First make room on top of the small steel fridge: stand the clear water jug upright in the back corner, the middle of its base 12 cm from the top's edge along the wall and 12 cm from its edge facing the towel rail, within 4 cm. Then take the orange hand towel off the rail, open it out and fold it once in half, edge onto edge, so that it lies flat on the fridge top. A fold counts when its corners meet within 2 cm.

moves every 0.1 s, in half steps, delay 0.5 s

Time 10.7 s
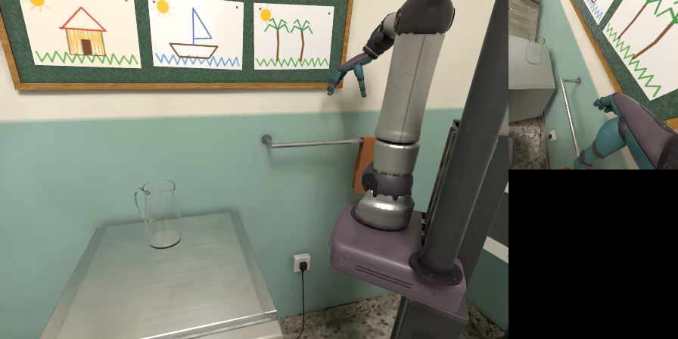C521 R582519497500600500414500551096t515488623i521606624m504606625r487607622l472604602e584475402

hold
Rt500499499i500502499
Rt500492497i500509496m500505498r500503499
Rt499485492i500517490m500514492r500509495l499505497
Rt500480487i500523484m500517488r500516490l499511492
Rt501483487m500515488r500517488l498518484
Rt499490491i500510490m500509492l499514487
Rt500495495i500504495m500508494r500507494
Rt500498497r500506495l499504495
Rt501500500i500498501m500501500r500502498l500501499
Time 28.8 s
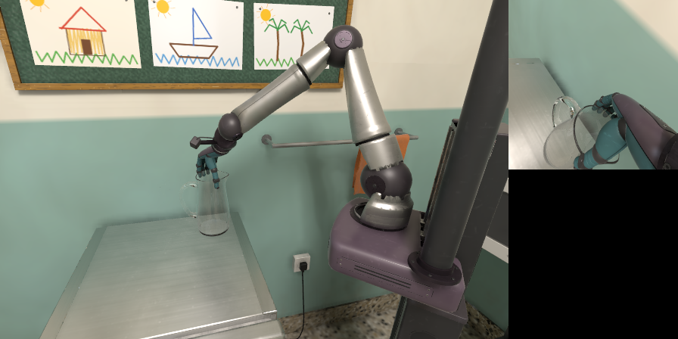C521 R462587460496600506437493577092t516489623i521595626m504597626r488594621l472591609e556486435

R502512500
R504510501
R504504501
hold
hold
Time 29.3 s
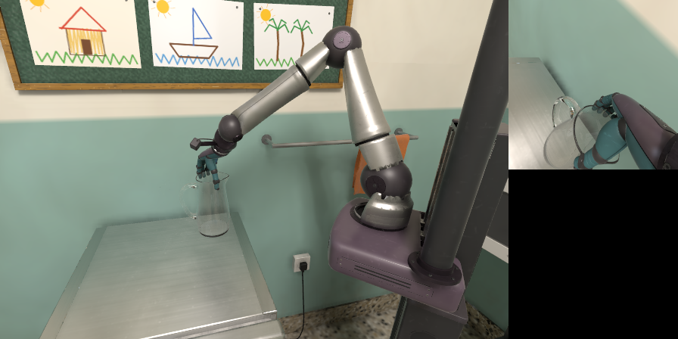C521 R461589460496600506437493578092t516489623i521595626m504597626r488594621l472591609e554486436

hold
R502498500t497517502i499482501m500488500r501497501l500501500
Rt499506501i500494501m500496500r500499500
Rt500499499i500501500m500501500r500501500
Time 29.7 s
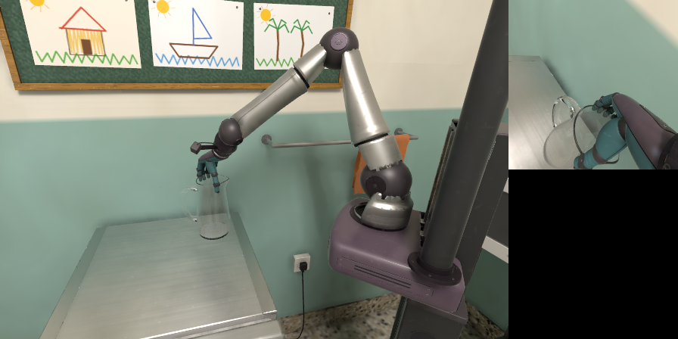C521 R462591461496600506437493578092t516489623i521595626m504597626r488594621l472591609e553487436

Rt500496498i500503500m500503500r500503500l500503499
Rt500494497i500501501m500504500r500505500l500504498
Rt499487494i500521491m500517494r500522493l500517491
Rt501488494i500517492m500515494r500520494l500520487
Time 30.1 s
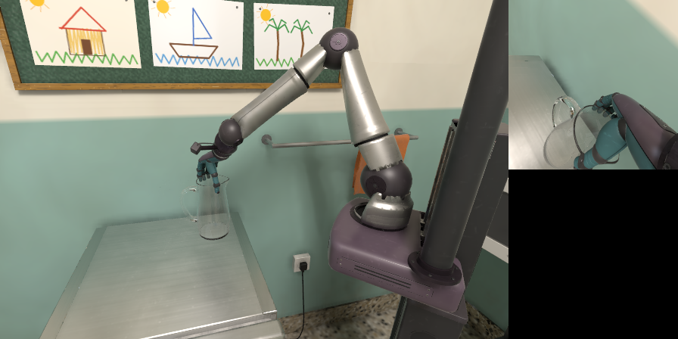C521 R462592461496600506437493578092t516489623i521596626m504597626r488594622l472592608e553487436

Rt496494497i500515492m500513493r500514495
Rt499499499i500506496m500507496r500506497
Ri500503499l499506495
Rl499503497
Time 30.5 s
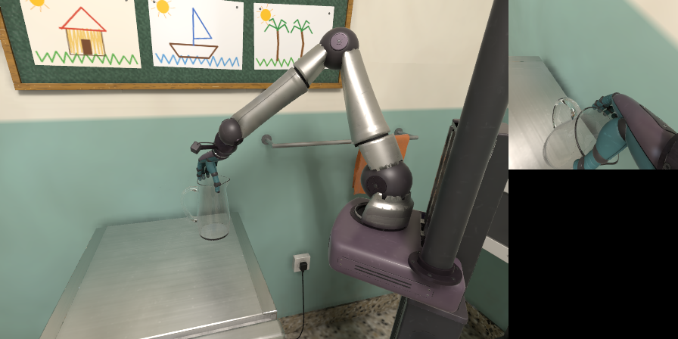C521 R461591461495600506437493578096t516482619i521602625m504604625r488603621l473596606e553487436

Rl499503497
Rl499503498
hold
hold
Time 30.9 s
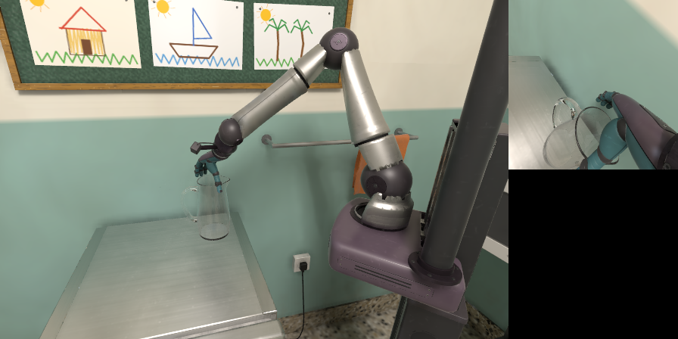C521 R461591461495600506437493578096t514476616i521617617m504618618r488618615l473612597e553487436

hold
hold
R502488498
R502476498
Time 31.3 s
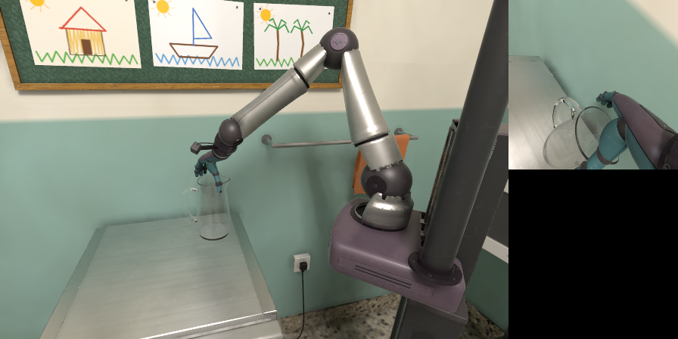C521 R462591461496600506437493578096t515476616i521618617m504618618r488619614l472614595e553487436

R502456500
R504444501
R504444501
R504456499
R502472500
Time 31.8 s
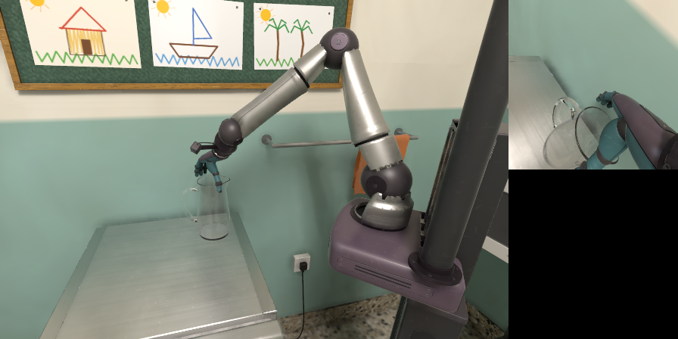C521 R461590460495600506437493578096t515476616i521618617m504618618r488619614l472614595e554486436

hold
hold
hold
hold
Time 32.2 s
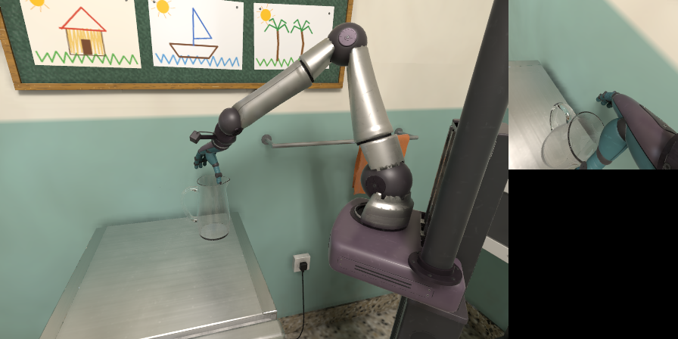C521 R462582460495600506437493578096t515476616i521618617m504619618r488619614l472614595e558484433

Ri499499500m500499500
Rt500502502i497497502m500483503r500491503l499500500
Rt503506505i496493505m500447492r500457502l501479511
Rt501510506i495490506m501432469r501428478l504444507
Rt502510505i496490505m502446456r502436457l507428480
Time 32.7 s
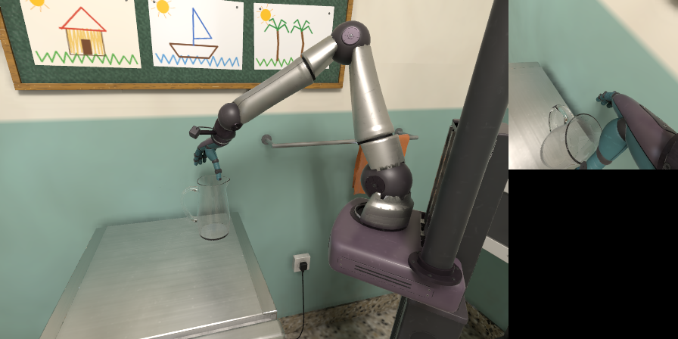C521 R461580460495600506437493578096t515476616i521618617m504618618r488619614l472614595e559484433

Rt499507503m502476469r502463455l505448457
Rm501494487r501490474l502478459
Rm500498494r501498488l500498481
Rt499500500m500499495r500500494l501501493
Rl501501497
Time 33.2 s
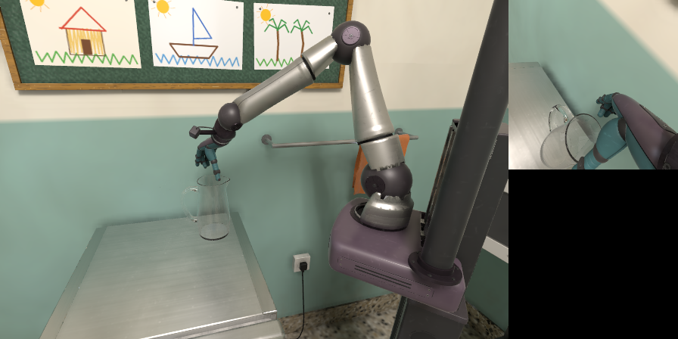C521 R462580460496600506437493578086t516483621i517610622m505557601r489560607l474576607e559484433

Rr500500498
Re496496485
Re491492466
Re487488450
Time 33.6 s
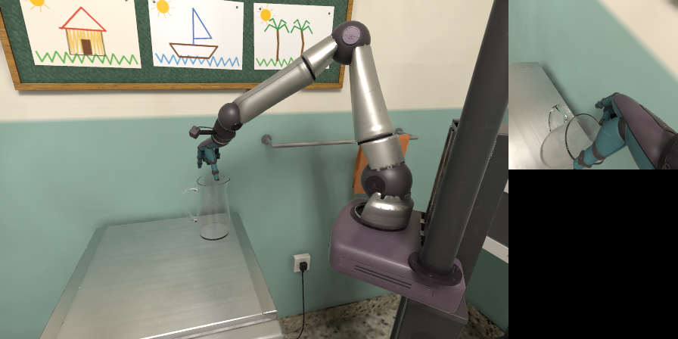C521 R462580460496600506437493578071t516488623i515604624m506544577r490540569l478539562e559484433

Re484490443
Re484490445
R502496500500500500500e483492447
Re485494449
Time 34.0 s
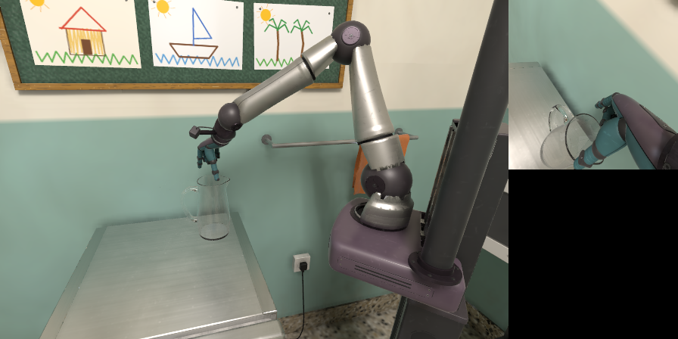C521 R462580461496600506437493578071t515488623i515604624m506543575r490540566l479540560e558483431

Re485498449
Re485498451
Re485500451
Re484500453
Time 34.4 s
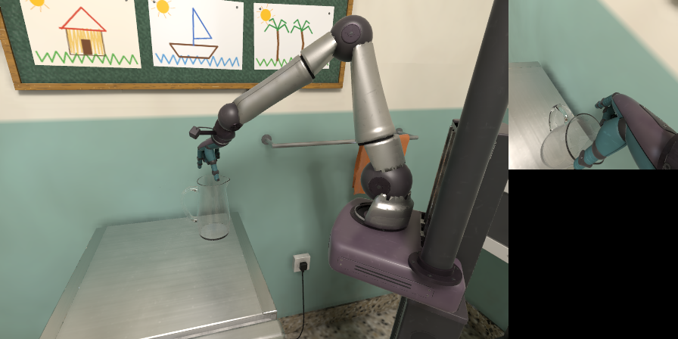C521 R462580460496600506437493578071t515488623i515604624m506543575r490540566l479540560e556481422

Re483502453
Re482504455
Re482504455
Re482506455
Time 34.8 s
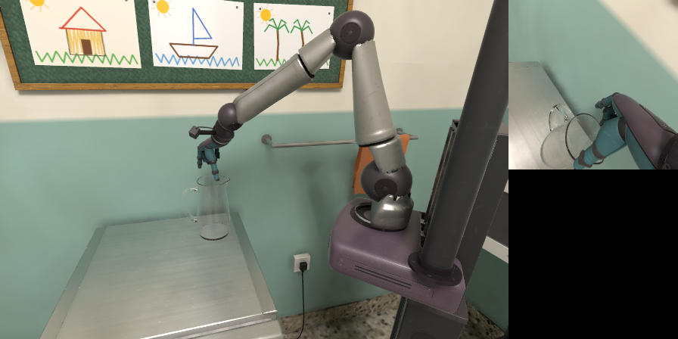C521 R461580460496600505437493577071t515488623i515604624m506543575r490540566l479540560e553481414

Re482508455
Re482510457
Re482510457
Re482512457
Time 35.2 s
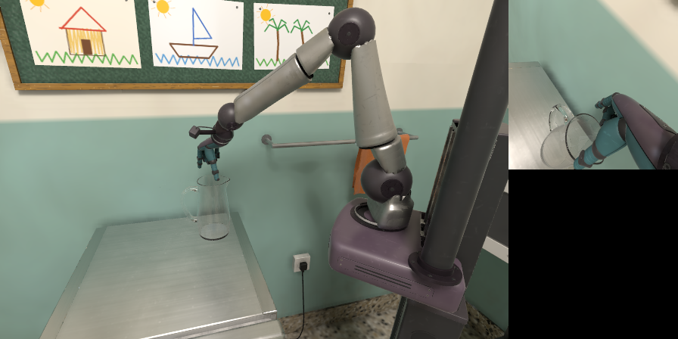C521 R461580460496600505437493578071t515488623i515604624m506543575r490540566l479540560e550481407

Re480512457
Re480514457
Re480514459
Re480516459
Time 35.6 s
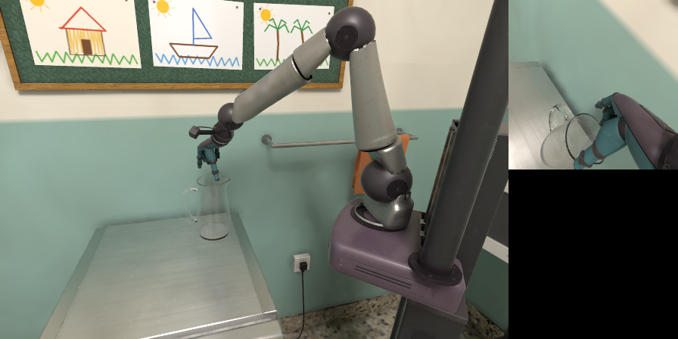C521 R461580460496600505437493578071t515488623i515604624m506543575r490540566l479540560e548483400

Re480518459
R508496501t500510501i500489501e487516464
R518488505500502500500t500512501i500488501e502506474
R539476508500506500500t500513501i500487501
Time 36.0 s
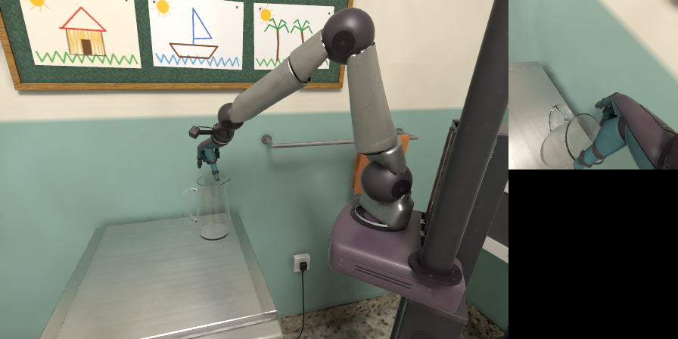C521 R461580460496600506437493578071t515488623i515604624m506543575r490540566l479540560e544485393

R565458511498510500500t500513500i500489500
R589444515498516500500t500513500i500489500
R609432518498518500500t500513500i500490500
R618428519498520500500t500511500i500491500
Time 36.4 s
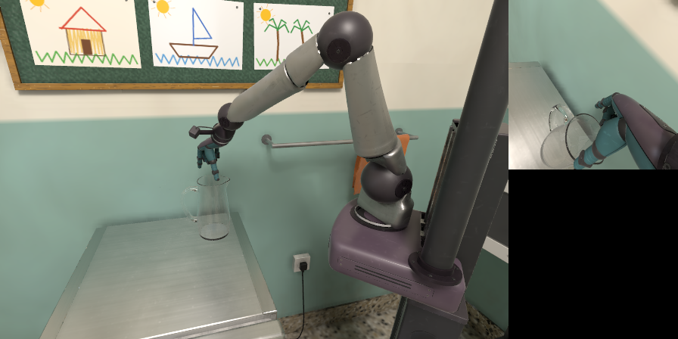C521 R462580460496600506437493578063t515493624i515598626m506543575r490540566l479540560e542487387

R620428521498520498500i500493500m500500499r500500499l500500499
R620434523498520498500t500502500i500496500r500501500l500499500e599480488
R623442530499520496500t500502500r500500501e586488480
R628452537499518496500t500510499i501488498m500500499r500500499l501500499e563500467
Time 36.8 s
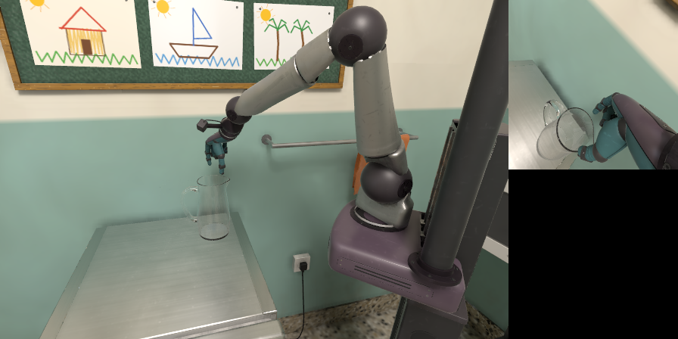C521 R472573462496600505442493581039t515509624i515583626m506543575r490540566l479540560e553483385

R633464545499516494500t500501500i500500499r500500499l501500500
R636474552499514494500i500502500m500500501r500500499
R637482558499512492500r500500501
R637486560497512492500t500498500
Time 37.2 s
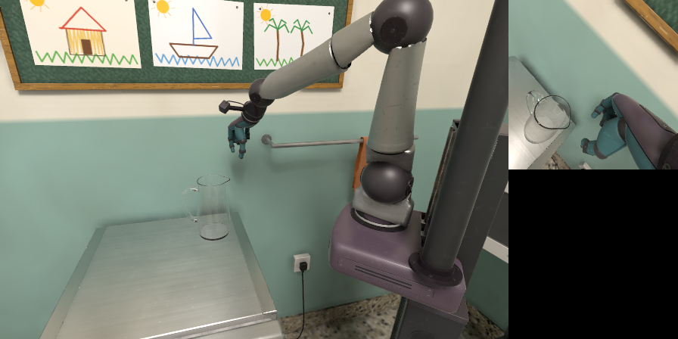C521 R491562465497600505451494587028t515517624i515575626m506543574r490540566l478539559e570479383

R637488562499512492500
R637488560499512492500
R637488560501512492500
R637490558503512492500
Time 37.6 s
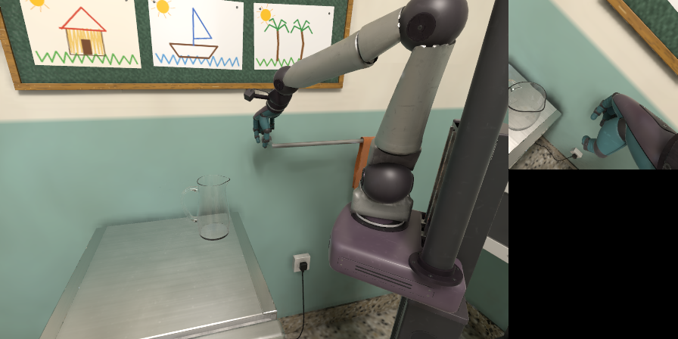C521 R512556472500600505459496591025t515519624i515574625m506543574r490540565l479539559e576480377

R638492554509512493500
R640494550517510494500e433512488
R639496544527510498500e409520487
R640498538535508499500e401522498
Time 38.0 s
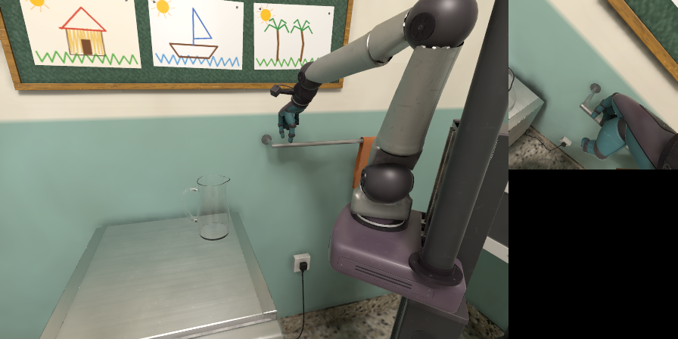C521 R534554482504600504465498594026t515518624i515575625m506543574r490540566l479539560e577480377

R638502536540508500500e407518515
R635504534544508500500e424510536
R625506532544508502500e448500553
R615508529546506505500e478488566
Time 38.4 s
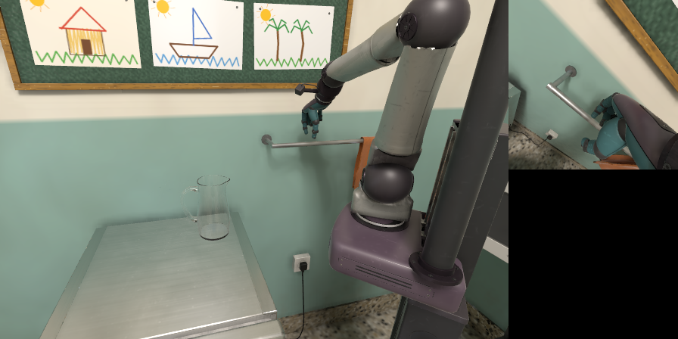C521 R557553491507599509471494595026t515518624i515575625m506543574r490540566l479539560e569481376

R603512525548504507500e511478576
R598514524549502509500e540470585
R590514523547502509500e568468587
R582510520545504509500e590470578
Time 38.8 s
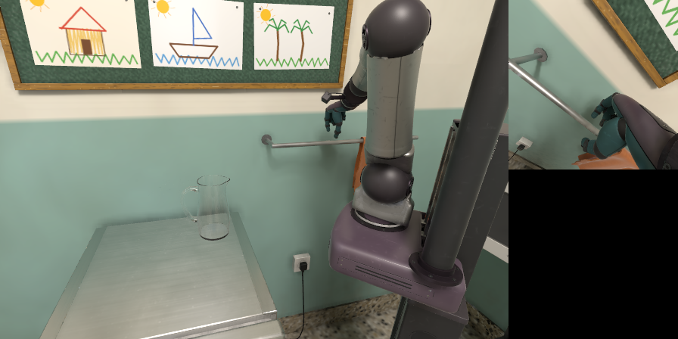C521 R578553497507595529475474593026t515518624i515575625m506543574r490540566l479539560e556483380

R562508515535504507500e588476559
R545504511526502504500e573484539
hold
R512500502
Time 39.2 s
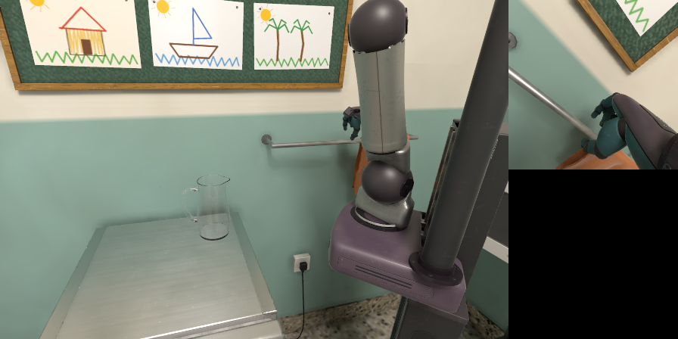C521 R594555502503586552478450584026t515518624i515575625m506543574r490540566l479539560e560479393

R504500501502500500500
hold
R500500500
hold
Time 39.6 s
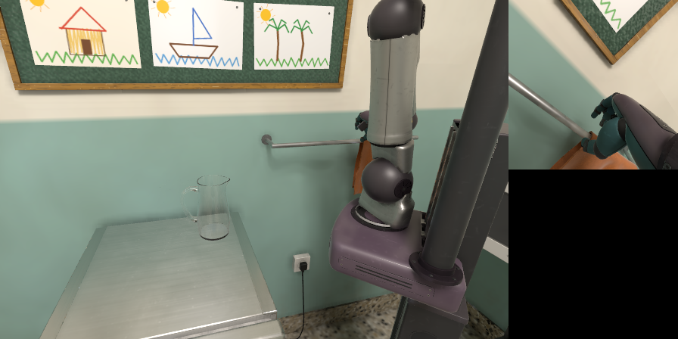C521 R604556505501574567481434573026t515518624i515575625m506543574r490540566l479539560e572476401

hold
hold
R498502500
hold
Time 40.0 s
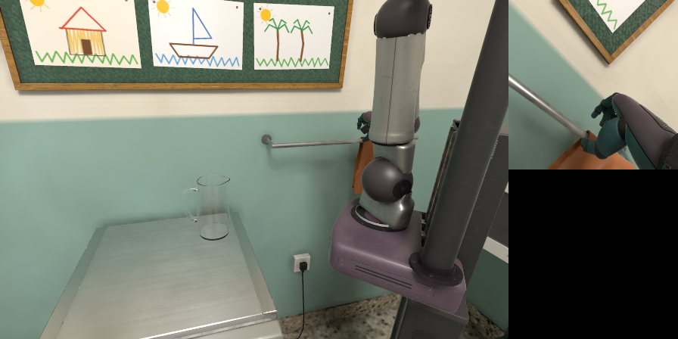C521 R605556505501573568481433572026t515518624i515575625m506543574r490540566l479539560e573476402

R498502500
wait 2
R511506508
R524510518
R540516530
R549522537e610500520
R547524539
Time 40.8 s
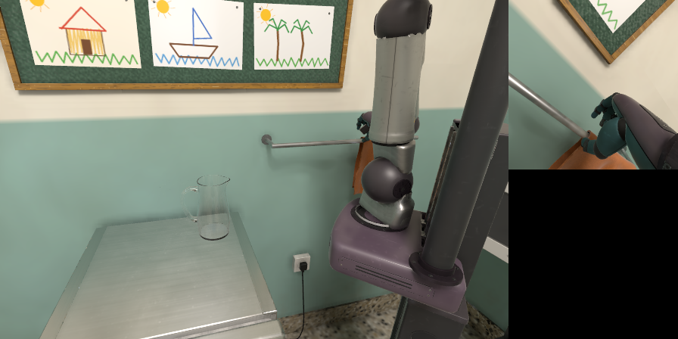C521 R604556505501573568481433572026t515518624i515575625m506543574r490540566l479539560e573476401

R539526538
R523528534
R512530532
R502528529
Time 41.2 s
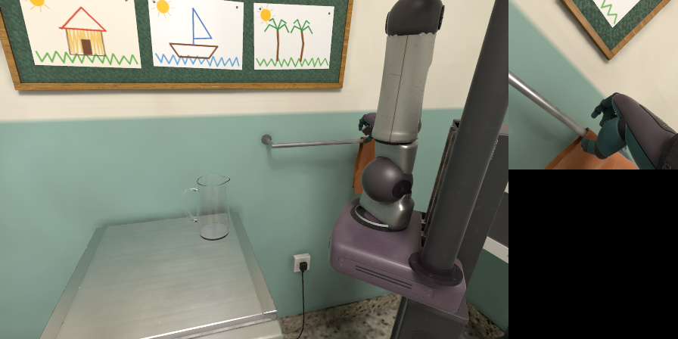C521 R609559509501573568481433572026t515518624i515575625m506543574r490540566l479539560e585475404

R501524524e545512523
hold
R499508506
hold
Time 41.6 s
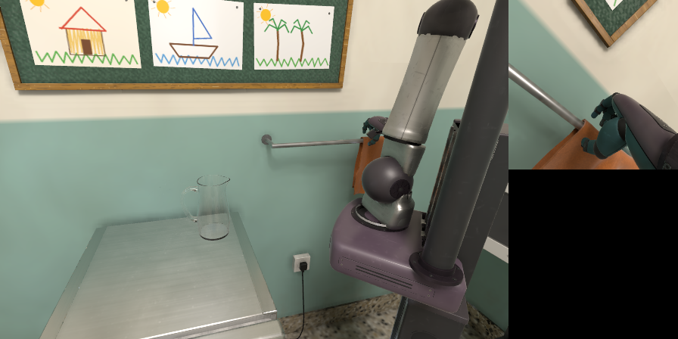C521 R614563515500573568481433572026t515518624i515575625m506543574r490540566l479539560e602477407

hold
hold
hold
Rt500505500i500495500
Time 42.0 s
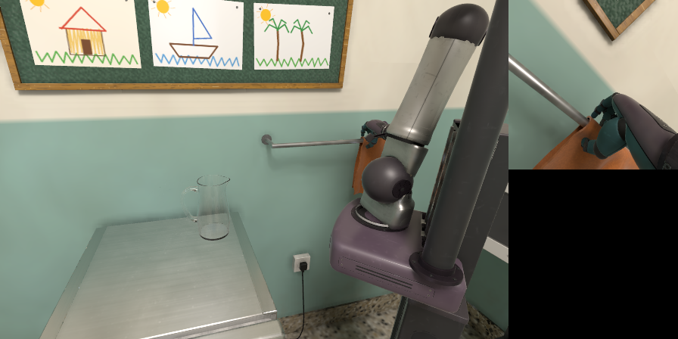C521 R614566518501573568481433572026t515518624i515575625m506543574r490540566l479539560e608479410

hold
Rt500505500i500495500
Rt500504500i500495500
Rt500504500i500495500
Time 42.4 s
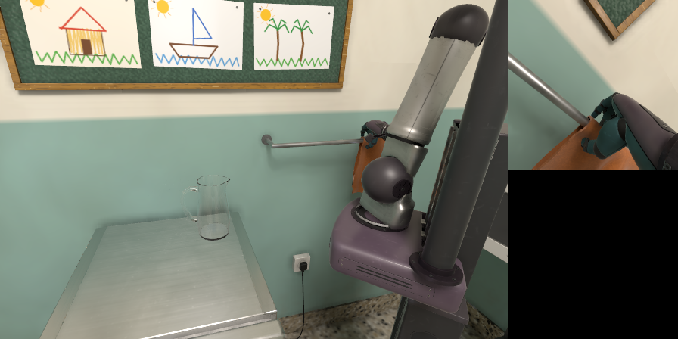C521 R614567518501573568481433572026t515518624i515575625m506543574r490540566l479539560e608479410

Rt500504500i500495500
Rt500504500i500494500
Rt500504500i500494500
Rt500505500i500494500
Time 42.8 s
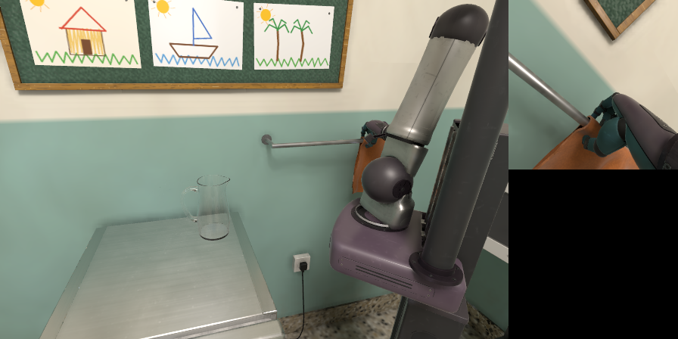C521 R614567518501573568481433572018t515523624i515570626m506543574r490540566l479539560e608479410

Rt500505500i501493500
Rt500506499i501492499
Rt500503499i501495499
Rt500509498i501489497m500500499r500500499l500500499
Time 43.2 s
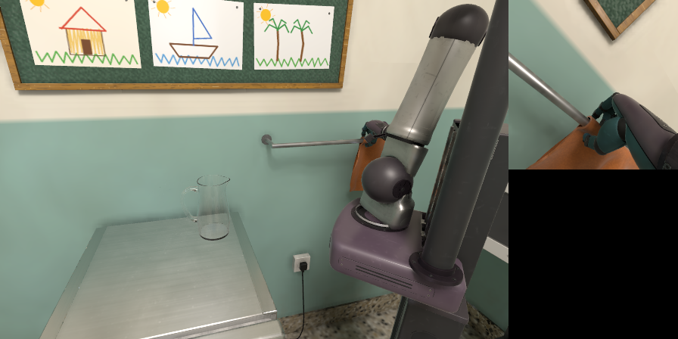C521 R614567518501573568481433572012t515527625i516564626m506543574r490540566l479539560e608479410

Rt501513497i502485496m500500497r500500497l500500498
Rt501516496i502483495l501500497
Rm500500497r500500497
Rm500500497r500500497l501500497
Rm500500497r500500497
Rm500500497r500500497l500500498
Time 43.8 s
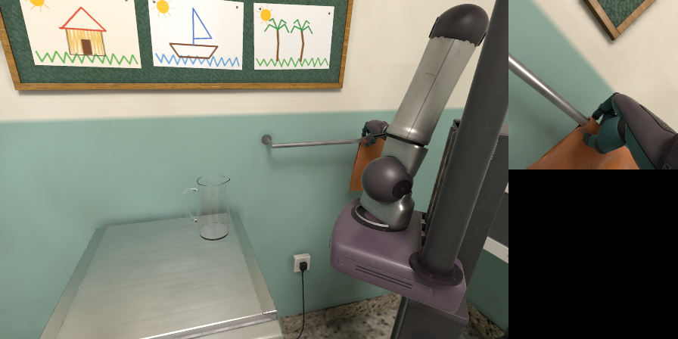C521 R614566518501573568481433572010t515527625i516562627m506543573r490540565l479539559e608479410

Rm500500497r500500497l500500498
Rm500500497l500500498
R500498498m500500497r500501497l500501498
R501496496m500500497
